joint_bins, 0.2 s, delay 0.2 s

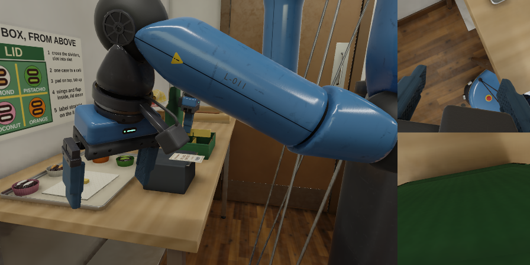R joints 49 -10 119 5 -102 -32, 299 -436 881, 14 -3 -99, -26 -97 0, 1. L joints -4 -7 123 15 -101 -41, 425 135 933, 22 -27 -94, -76 -64 0, 94. Torso joints 737. Base. Camera 324 482 1100, -7 -97 -24, -100 7 3

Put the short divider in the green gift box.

127 128 126 128 130 129 0 128 128 128 128 128 128 255 128 128 128 128
